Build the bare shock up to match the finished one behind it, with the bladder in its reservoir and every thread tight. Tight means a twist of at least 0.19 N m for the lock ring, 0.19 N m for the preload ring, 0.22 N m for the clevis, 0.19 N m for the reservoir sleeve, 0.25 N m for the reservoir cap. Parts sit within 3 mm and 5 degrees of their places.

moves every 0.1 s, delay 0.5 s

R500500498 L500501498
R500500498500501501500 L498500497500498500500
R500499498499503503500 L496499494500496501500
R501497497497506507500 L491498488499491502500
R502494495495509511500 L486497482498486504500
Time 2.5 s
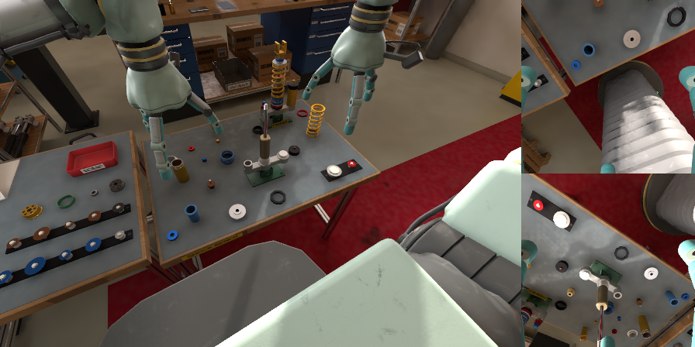C551 R544568355499600500412499453142t500418647i571541647m429541647e601505313 L459572329500600500588500547142t500582647i571459647m429459647e406525284 E472550

R503493492493513515500 L481497476497480505500
R504492491493515517500 L477496472496477505500
R504492490493516519500 L476496470495475505500
R504492489494516520500 L475495469494474505500
R504493488495516521500 L474495470494474505500
R505494487496516521500 L474494471493474505500
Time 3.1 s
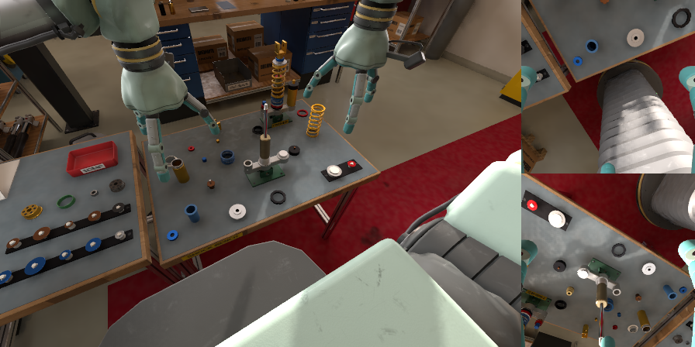C551 R544567354492600497409491459142t500418647i571541647m429541647e605509311 L457571326498600498583503555142t500582647i571459647m429459647e404524282 E472550

R506496485496516521500 L473495472493474504500
R507498483497516520500 L473495472493474504500
R506502482498515520500e507607507 L473496472493474503500
R505506482499515520500 L473497471493475503500
R503510484500514517500 L472498472493475502500e479505482
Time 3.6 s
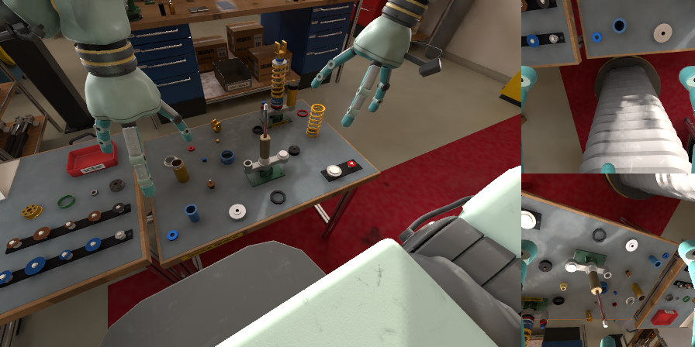C551 R545563351465594493409465480142t500418647i571541647m429541647e617526307 L447569315493599490560512579142t500582647i571459647m429459647e396522276 E472550

R502511488500511514500 L471498472492475502500
R501509492500508509500 L471498472492474501500
L471497471492474501500
R501503497 L471498471492474501500e478500473
L471498471492474500500e478499470
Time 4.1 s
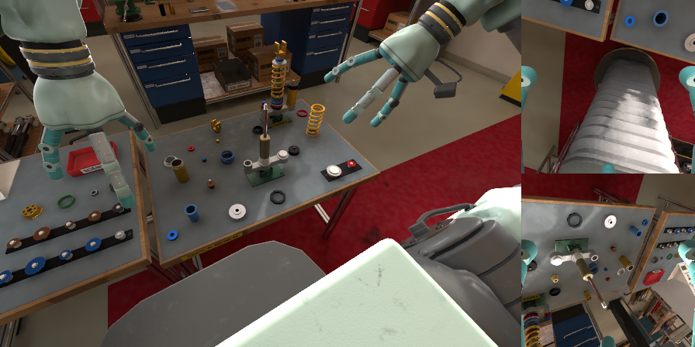C551 R546563345440580501420440500142t500418647i571541647m429541647e620565309 L437567305494598479529522593142t500582647i571459647m429459647e388522269 E472550

L470499472492474499500
L469500473493474499500
L468500473493474498500
L468499473493475498500e479501462
L468498473493475497500
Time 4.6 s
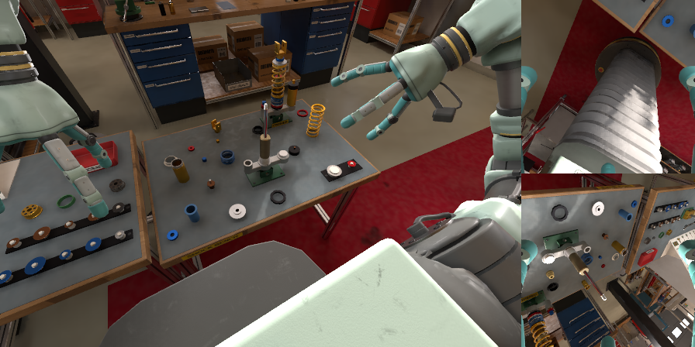C551 R547565344432573507427432507142t500418647i571541647m429541647e618577308 L426566295502595468496532595142t500582647i571459647m429459647e379523259 E472550

L469497472493475497500
L469498473493474496500
L469499473494474496500
L469500474494474495500
L468501474494474495500
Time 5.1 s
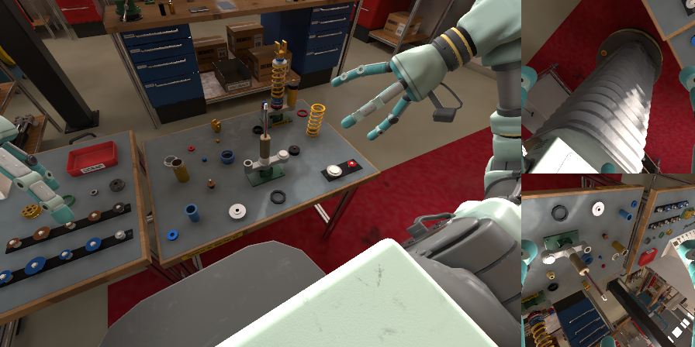C551 R547565344432573507427432507142t500418647i571541647m429541647e618576308 L414565285516591462465541584142t500582647i571459647m429459647e370525245 E472550

L468501473495474494500
L468500473495474494500
L468500472496475494500
L469501472496475494500
L469502472496475494500
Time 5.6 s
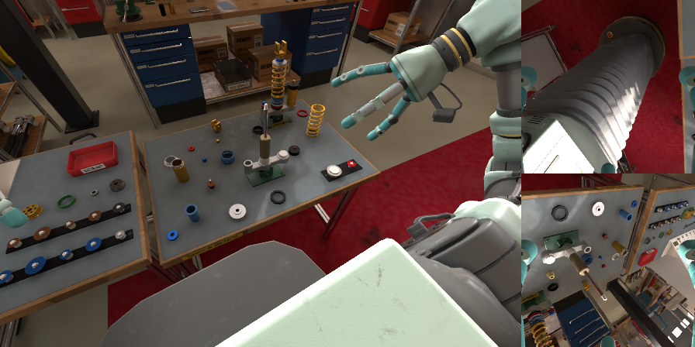C551 R547565344432573507427432507142t500418647i571541647m429541647e618577308 L403564275534586463442550564142t500582647i571459647m429459647e363530229 E472550

L470504473497474493500
L471505473497475493500
L473506474498476493500
L477506478498479494500
L483507483499484496500
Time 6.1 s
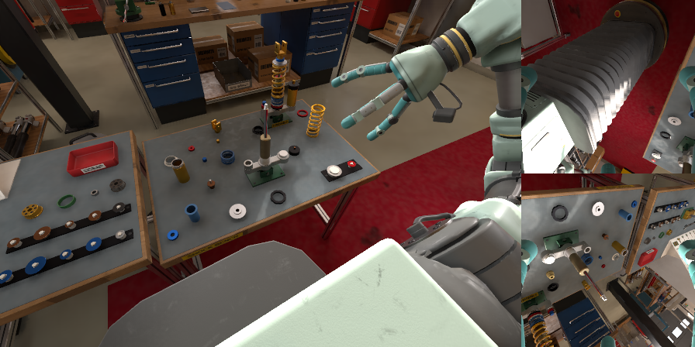C550 R547565344432573507427432507142t500418647i571541647m429541647e618577308 L391563266552581473428559538142t500582647i571459647m429459647e359536211 E472550

L490506489499490497500
L496504494500495499500
hold
hold
hold
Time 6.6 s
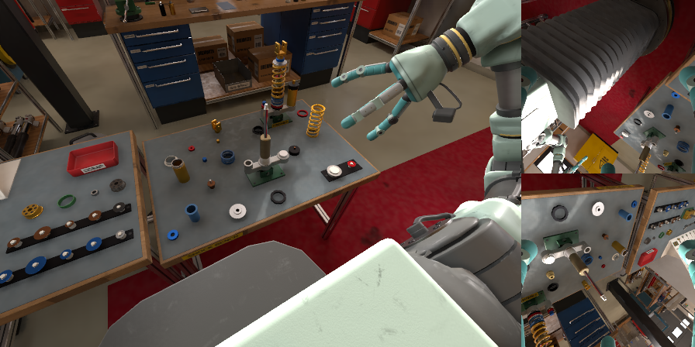C550 R547565344433573507427432507142t500418647i571541647m429541647e618577308 L380565257566575489426566512142t500582647i571459647m429459647e359542196 E472550

hold
hold
hold
R501502498 L501502498
hold
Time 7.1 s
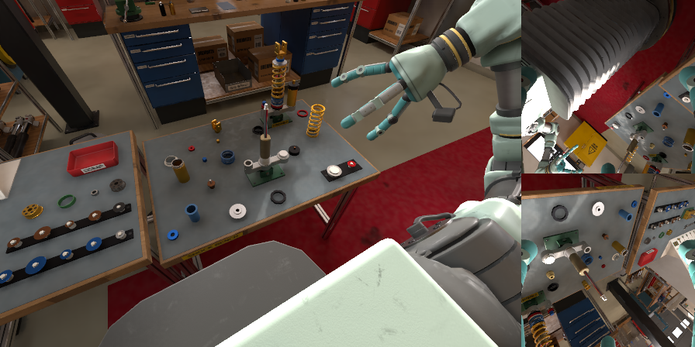C550 R547565344433574507427432507142t500418647i571541647m429541647e618577308 L379566255567574494427568507142t500582647i571459647m429459647e359543194 E472550

hold
R501501498
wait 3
R501506499e499504502 L501506499e500504502
R501513499e499510502 L501513499e500511502
R501519499e499516502 L501519499e500517502
R501518498e500515501 L501518499e500517502
hold
hold
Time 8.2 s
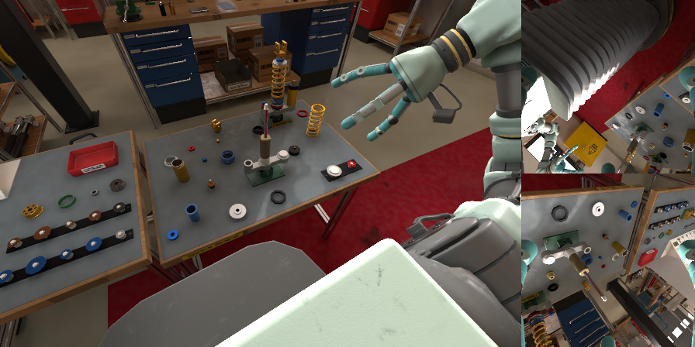C550 R547565344433574507427432507142t500418647i571541647m429541647e618577308 L379566255567574494427568507142t500582647i571459647m429459647e359543194 E472550

R501502499
hold
hold
B500499500
B502494500
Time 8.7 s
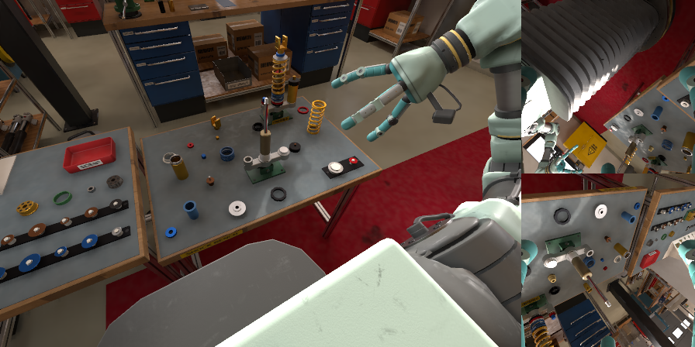C550 R547565343433574507427432507142t500418647i571541647m429541647e618577308 L379566255567574493427568507142t500582647i571459647m429459647e359543194 E472550

B505485499
R502502500 B509475498
B512465497
B515456496
B517448496
B519442495
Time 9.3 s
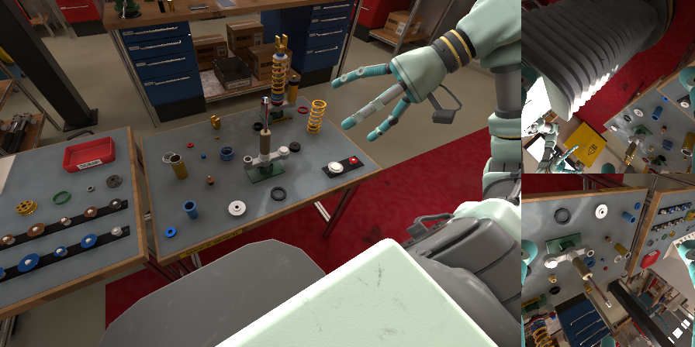C550 R547565344433574507427432506142t500418647i571541647m429541647e619578310 L379567255567574494427568507142t500582647i571459647m429459647e361543195 E472550

B521437495
L501501499 B522433494
B523430494
B523429494
B524429495
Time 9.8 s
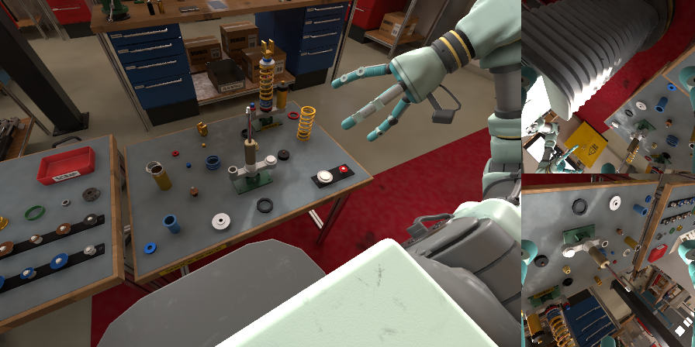C550 R547566344433574507427432507142t500418647i571541647m429541647e618578309 L379566255567574493427568507142t500582647i571459647m429459647e360543195 E472550

B523431495
B522434495
B520439495
B518445495
B516452496
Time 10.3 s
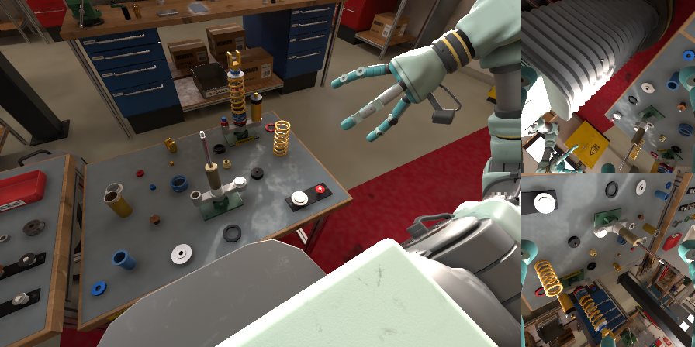C550 R547566344433574507427432507142t500418647i571541647m429541647e621577311 L379566255567574493427568507142t500582647i571459647m429459647e362543197 E472550

B513460497
B510469498
B507480498
B504490499
hold
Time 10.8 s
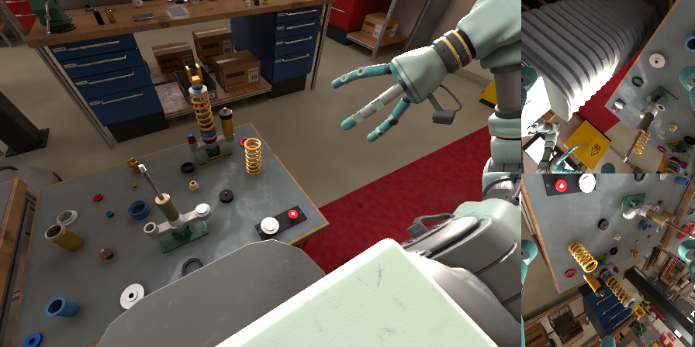C551 R547566343432573506427432507142t500418647i571541647m429541647e617578308 L379566255567574493426567507142t500582647i571459647m429459647e358543193 E472550

hold
hold
hold
hold
E504500
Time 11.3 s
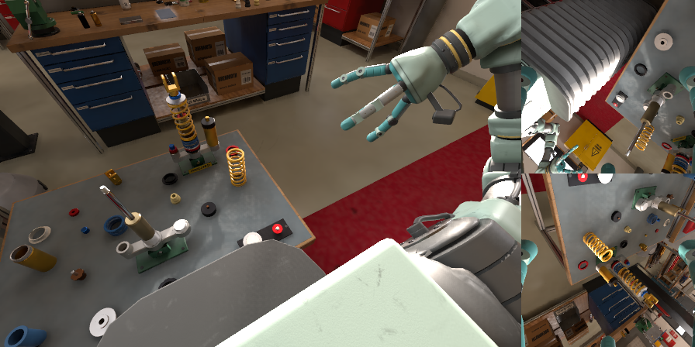C551 R547566343432573506427432507142t500418647i571541647m429541647e617577308 L378566254567574493426567507142t500582647i571459647m429459647e358543192 E472550

E523500
E554501
E590502
E619503
E634503
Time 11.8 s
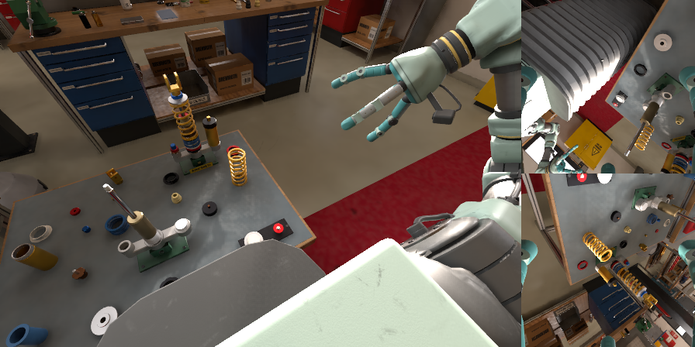C550 R547566344433574507427432507142t500418647i571541647m429541647e618578309 L379566255567574494427568507142t500582647i571459647m429459647e359543194 E472550

E631502
E611502
E576501
hold
hold
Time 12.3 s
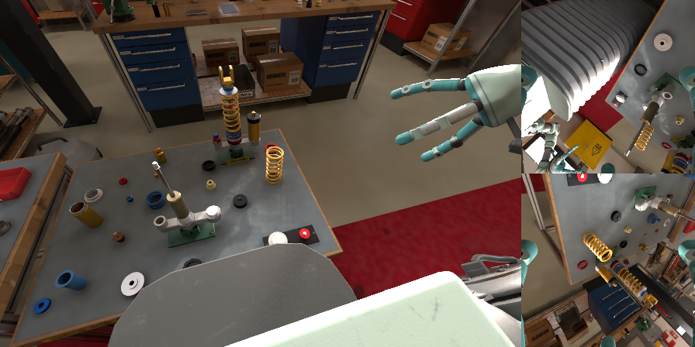C551 R577565326437574525432432527142t500418647i571541647m429541647e635577272 L390566288563574475431568527142t500582647i571459647m429459647e355543234 E488550

hold
hold
hold
hold
R495506501500498500500t500502500i499499500m501499500
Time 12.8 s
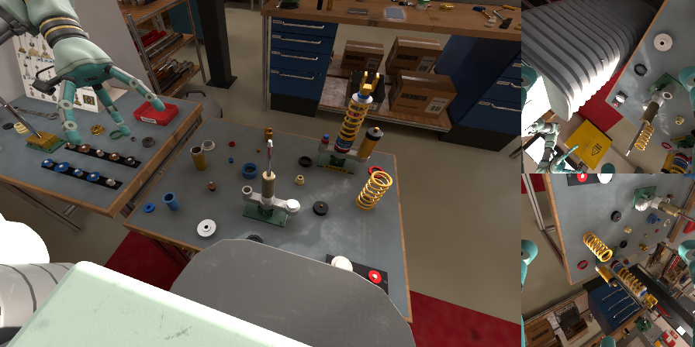C551 R614565274458574553454432558142t500418647i571541647m429541647e638577198 L434566334542574447454568558142t500582647i571459647m429459647e376543306 E518551

R490514505500495500500t500510500i491495500m508495500
R479527511500490500500t500512500i490494500m510494500
R470538516500486500500t500510500i491495500m509495500
R461547520500482500500t500507499i491495499m509495499
R456551521500481500500t500506500i491495500m509495500
R451553521500480500500t500505500i491495500m510495500e493529525
R447552521501481500500t500506500i490494500m510494500e492530529
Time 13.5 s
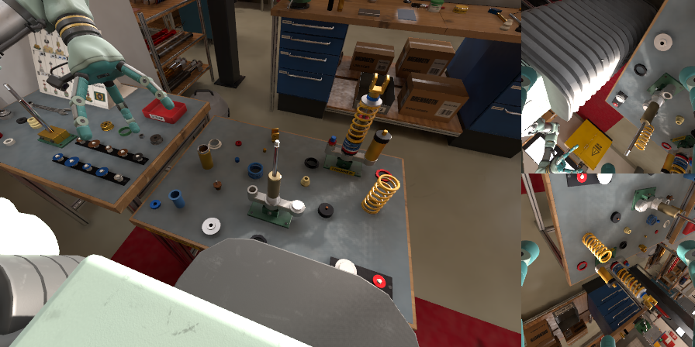C551 R614567272458574553454432557135t500425647i565537647m434538647e637579196 L436566336541574446456568559142t500582647i571459647m429459647e378543309 E519551

R444550521501481501500t500507500i490494500m510494500e490532534
R442548521501482501500t500508500i490494500m510494500e488531537
R442545520500483500500t500508500i490494500m510494500e486531541
R442543520500483500500t500508500i490494500m510494500
R440542520500484500500t500508500i489494500m511494500
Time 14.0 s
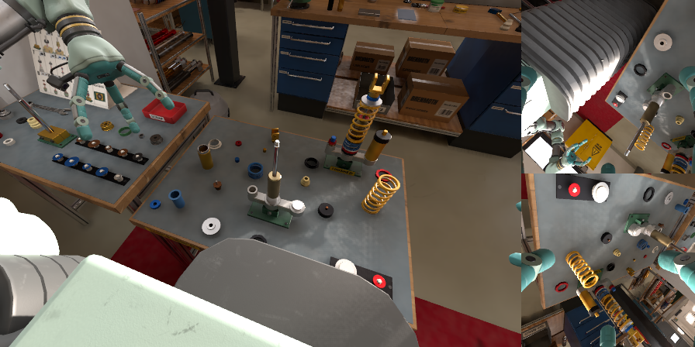C551 R598585280447574542442433546106t500436647i551530647m449530647e634589203 L436566336540574446455568559142t500582647i571459647m429459647e378543309 E519551

R439542520500484500500t500509500i489494500m511494500
R437543521500485500500t500512500i490494500m510494500
R438543522501486500500t500512500i495497500m505497500
R438542523501487500500t500512500i496498500m504498500
R438541523501487500500t500509500i499499500m501499500
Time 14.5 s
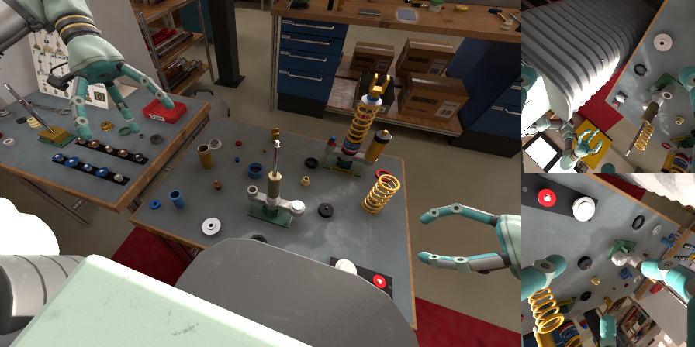C551 R576603288438574528433432530074t500449647i536521647m464521647e629601218 L436566336541574446456568559142t500582647i571459647m429459647e378543309 E519551

R437540522500488500500t500505498i491495497m509495497
R436539521500489500500t500503500i499500500m501500500
R435539518500489500500t500505499i494497498m506497498
R435538515501490500500t500511497i489493495m511493495e453523535
R436536513501491500500t500501500i501500500m499500500e452521531
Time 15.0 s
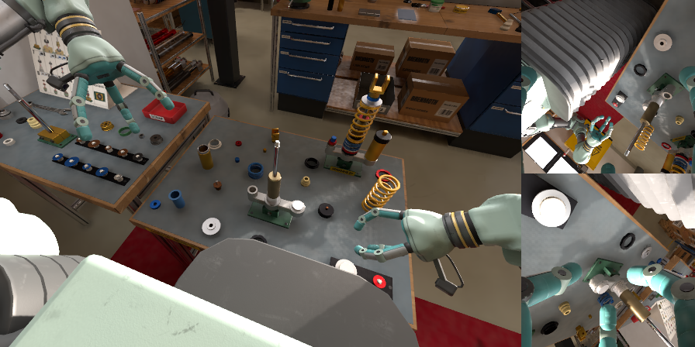C551 R552619296434573515429432517046t500466647i525515647m475515647e618613235 L436566335541574446456568559142t500582647i571459647m429459647e378543308 E519551

R440533512501492500500i506504502m494504502e453518528
R451529510500494500500
R465523508500495500500
R480516504t500500501
hold
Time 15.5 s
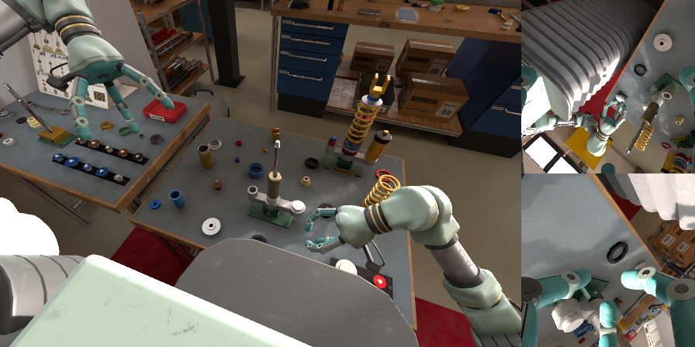C551 R527634304432573505427432505024t500476644i516509643m484509643e601622249 L436566335541574446456568559142t500582647i571459647m429459647e378543308 E519551

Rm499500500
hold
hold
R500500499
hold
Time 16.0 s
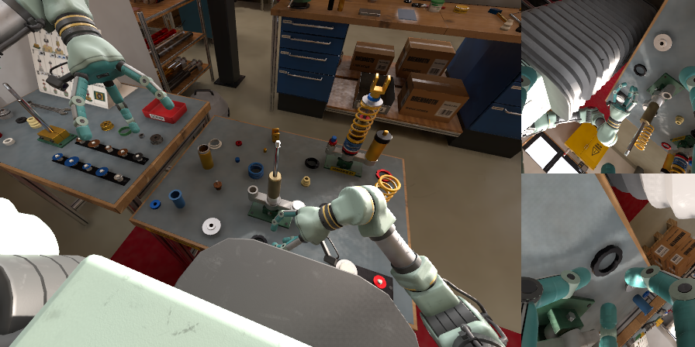C551 R511643307432573499427432500040t500472646i524514646m476514646e591625255 L436566335541574446456568559142t500582647i571459647m429459647e378543308 E519551

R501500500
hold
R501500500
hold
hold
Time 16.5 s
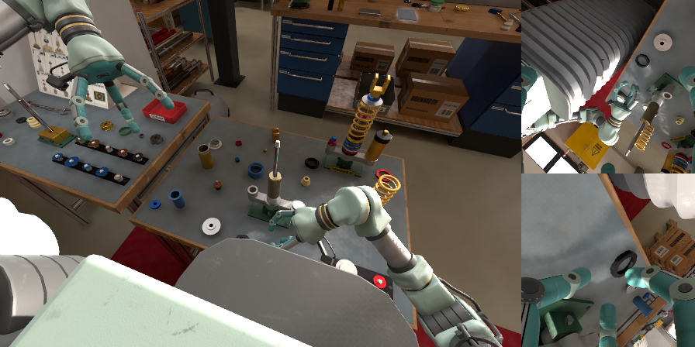C551 R510644308432573499427432500040t500472647i524514646m476514646e590626255 L436566335541574446456568559142t500582647i571459647m429459647e378543308 E519551

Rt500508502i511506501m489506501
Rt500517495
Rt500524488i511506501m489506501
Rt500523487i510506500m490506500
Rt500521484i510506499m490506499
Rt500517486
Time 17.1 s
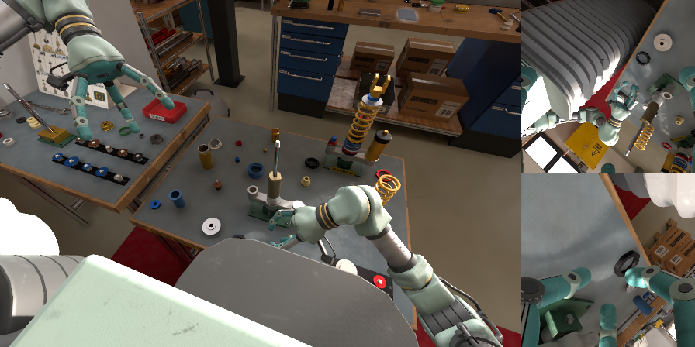C551 R511644308432573499427432500042t500474648i526515647m474515647e590626255 L436566335541574446456568559142t500582647i571459647m429459647e378543308 E519551

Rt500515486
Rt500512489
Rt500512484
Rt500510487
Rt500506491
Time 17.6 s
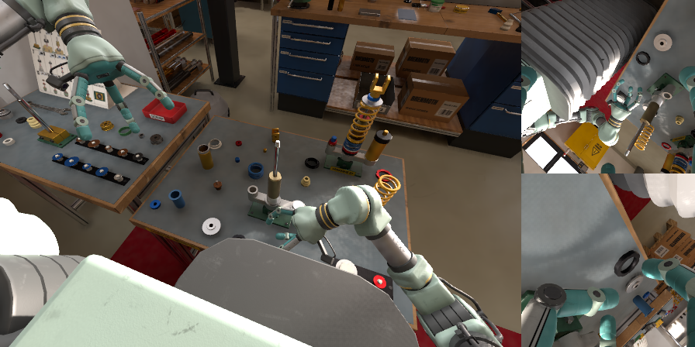C551 R511644308432573499427432500052t500506631i541524647m459524647e590626255 L436566335541574446456568559142t500582647i571459647m429459647e378543308 E519551

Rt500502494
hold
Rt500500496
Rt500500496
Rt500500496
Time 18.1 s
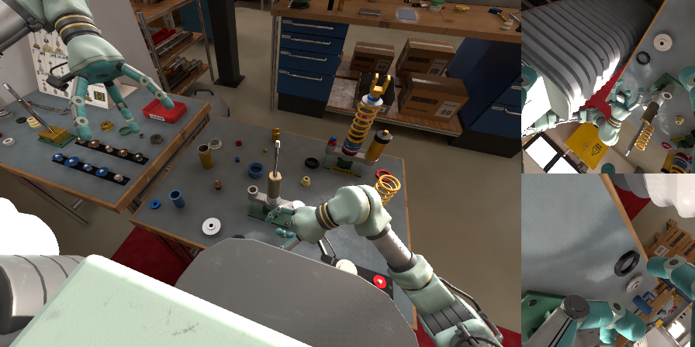C551 R511644308432573499427432500069t500526609i543525646m456525646e590626255 L436566335541574446456568559142t500582647i571459647m429459647e378543308 E519551

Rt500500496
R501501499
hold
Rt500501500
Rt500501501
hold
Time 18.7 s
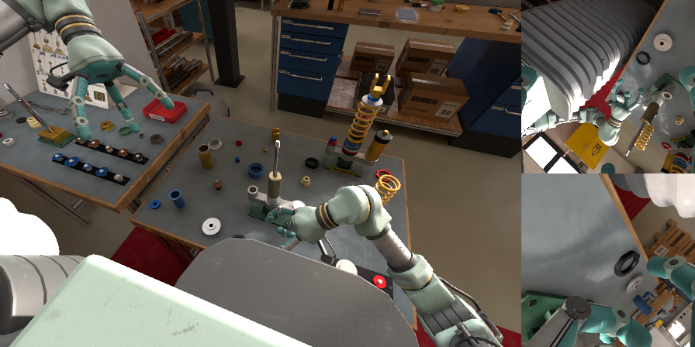C551 R511644308432573499427432500070t500527600i543525646m456525646e590626255 L436566335541574446456568559142t500582647i571459647m429459647e378543308 E519551

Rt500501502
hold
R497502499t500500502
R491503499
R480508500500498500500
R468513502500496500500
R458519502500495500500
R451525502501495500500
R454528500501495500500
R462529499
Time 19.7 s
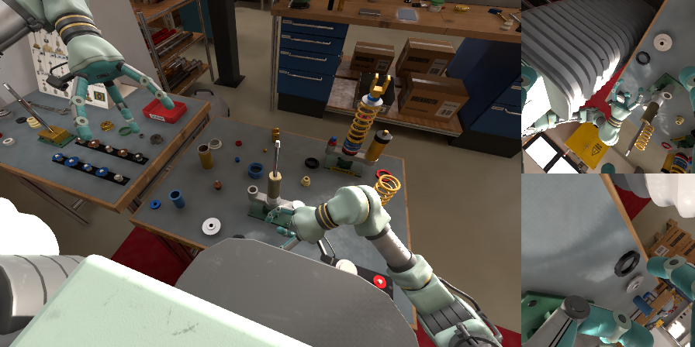C551 R509644308432573499427432500071t500528602i543525646m456525646e589626256 L436566335541574446456568559142t500582647i571459647m429459647e378543308 E519551

R475527499500497500500
R486524498
R494518499
R498511499
hold
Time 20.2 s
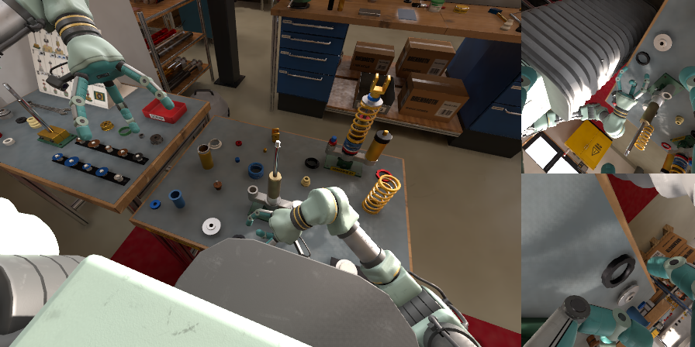C551 R493652309432573495427432495071t500528602i543525646m456525646e576629260 L436566335541574446456568559142t500582647i571459647m429459647e378543308 E519551

hold
hold
hold
Ri490494500m511494500
Rt500500501
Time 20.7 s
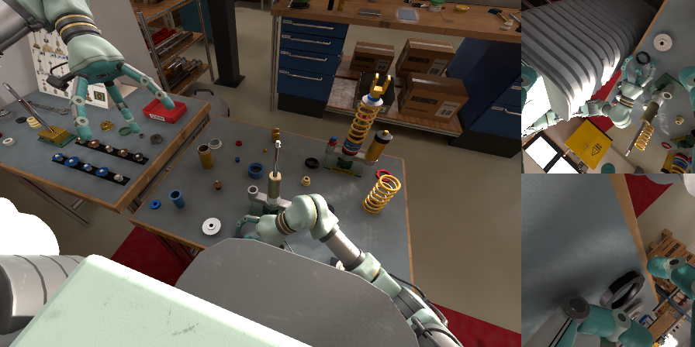C551 R488660309432573493427432494071t500528602i543525646m456525646e572630259 L436566335541574446456568559142t500582647i571459647m429459647e378543308 E519551

Ri491494500m510494500
Rm508494500
Ri493496500m510492499
Ri490494499m510491498
Ri488494499m510490498
Ri486494497m511490497
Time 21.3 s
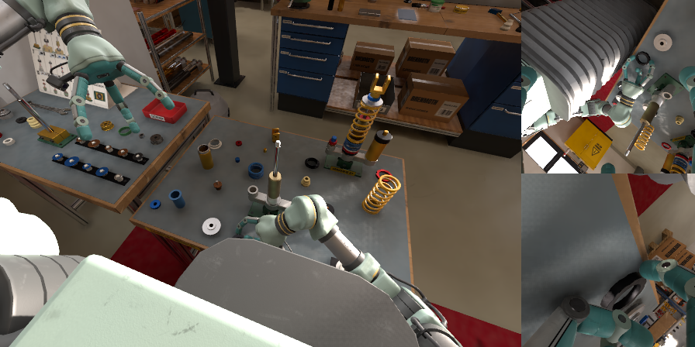C551 R488660309432573494427432494059t500528603i536521647m464522647e572631259 L436566335541574446456568559142t500582647i571459647m429459647e378543308 E519551

Ri485495497
R502504499i485496497m512491497
Ri484497497
Ri484498496m513492496
Rt500500499i483499496
Ri483499496m513493496
Ri485500497m512493497
Ri487500497m509495498
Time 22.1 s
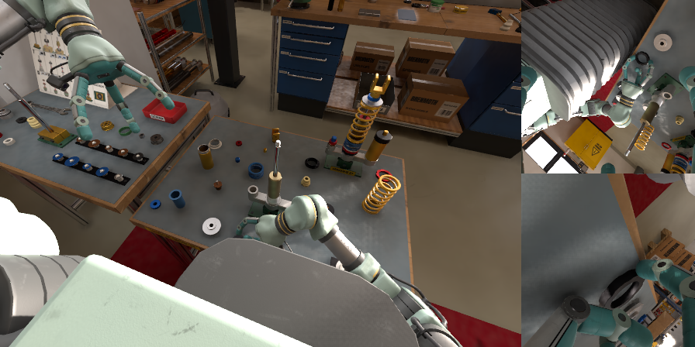C551 R488659309432573494428431493056t500528603i535519648m466519647e572631259 L436566335541574446456568559142t500582647i571459647m429459647e378543309 E519551

Ri488500497
Ri490499497
Ri491498497
Ri491497497
hold
hold
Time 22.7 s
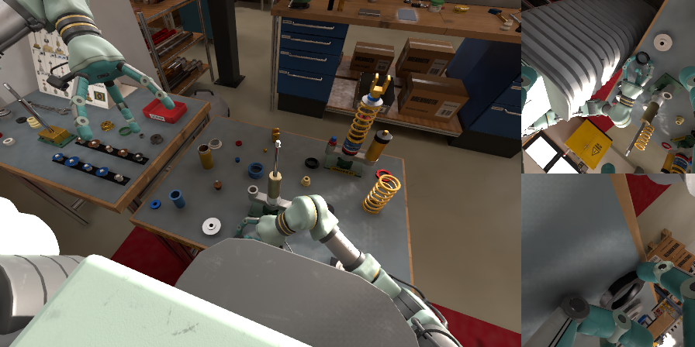C551 R488660309432573494428431493057t500528602i534521647m465520647e572631259 L436566335541574446456568559142t500582647i571459647m429459647e378543309 E519551

hold
hold
R500496499
R500487499
R501471500500500500500
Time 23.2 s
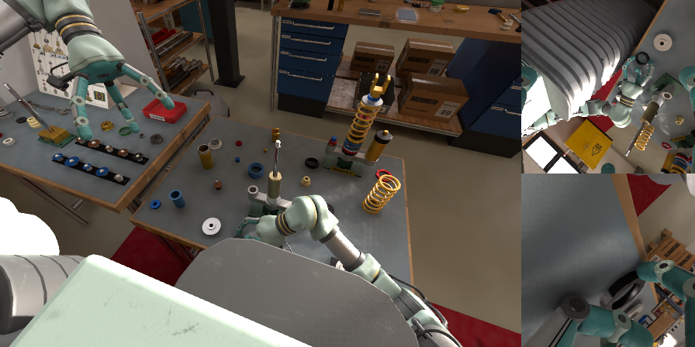C551 R488660309432573494427432493057t500528602i535520646m466521647e572631259 L436566335541574446456568559142t500582647i571459647m429459647e378543309 E519551

R502455501500499501500i500500501
R504442502i500500502m509497498
R505434502500498501500i499500502
R506430503500497501500i495499501e506473534
R507428505i490497500
R508428505500497502500i486496497
R510427506
